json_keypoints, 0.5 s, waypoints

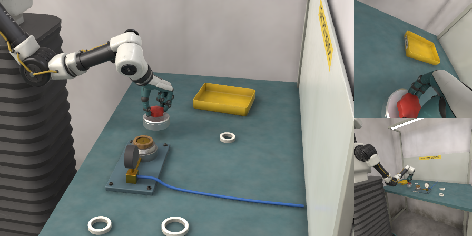R 541 -128 941, -1 0 -100, 57 82 0, 41, tips 16 19 124, 24 75 125, 6 75 125, -10 43 56, -22 42 51. Base. Camera 925 -1488 1679, -20 86 -48, 97 23 0
{"arm": {"points": [542.0, -127.7, 1060.5, 523.8, -152.9, 940.6, 558.7, -102.3, 940.4], "thumb": [15.9, 18.8, 124.4], "index": [23.5, 75.2, 125.5], "middle": [5.9, 75.2, 125.3], "ring": [-10.2, 42.7, 55.7], "little": [-21.9, 42.3, 50.8]}, "base": [0.0, 0.0, 0.000]}

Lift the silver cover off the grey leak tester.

{"arm": {"points": [541.5, -123.8, 1025.9, 528.1, -143.0, 905.9, 554.3, -105.3, 905.8], "thumb": [18.9, 53.8, 112.4], "index": [21.5, 56.2, 120.5], "middle": [6.0, 58.2, 119.3], "ring": [-10.2, 42.7, 55.8], "little": [-21.2, 41.5, 51.5]}, "base": [0.0, 0.1, 0.000]}
